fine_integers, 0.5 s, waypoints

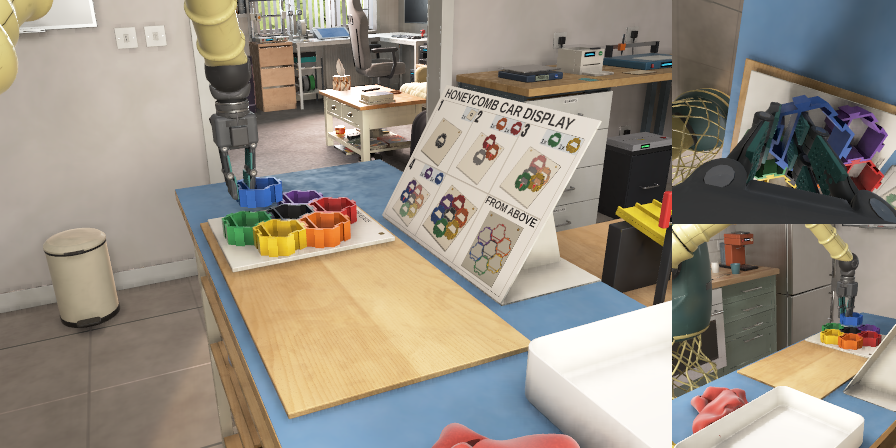R 769 174 96, 0 0 -100, 86 -51 0, 20. Base. Camera 17 -687 451, 72 59 -37, 62 -78 -4
76947,17434,9551,27280,15547,-71,2010,0,0,0

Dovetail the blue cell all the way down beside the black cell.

76891,17502,8703,27270,15548,-70,0,-1,1,-2
